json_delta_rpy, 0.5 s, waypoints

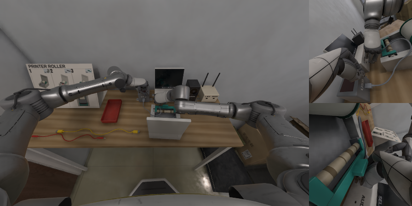R 639 -71 896, 58 -7 -81, 6 100 -5, 4, tips 16 36 134, 17 63 136, 7 48 67, -11 47 61. L 658 30 955, 6 -20 -98, -30 93 -21, 0, tips 18 -46 134, 18 -55 136, 7 -48 68, -11 -47 60. Base. Head -3 48. Camera 135 -4 1451, 66 -3 -75, -5 -100 0

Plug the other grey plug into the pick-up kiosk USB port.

{"right": {"position": {"x": 5.2, "y": 1.2, "z": 0.7}, "rotation": {"roll": -0.1, "pitch": -2.4, "yaw": 0.5}, "grip": 0.00, "thumb": {"thumb_x": 1.0, "thumb_y": 13.2, "thumb_z": -4.2}, "index": {"index_x": 1.8, "index_y": -11.7, "index_z": -4.0}, "middle": {"middle_x": -0.1, "middle_y": 0.0, "middle_z": -0.1}, "ring": {"ring_x": 0.0, "ring_y": 0.1, "ring_z": 0.0}}, "left": {"position": {"x": -0.2, "y": 0.1, "z": -0.3}, "thumb": {"thumb_x": 3.0, "thumb_y": -27.2, "thumb_z": -13.0}, "index": {"index_x": 6.0, "index_y": 27.8, "index_z": -14.0}, "middle": {"middle_x": 0.0, "middle_y": 0.7, "middle_z": 0.5}, "ring": {"ring_x": 0.0, "ring_y": -0.1, "ring_z": 0.0}}}
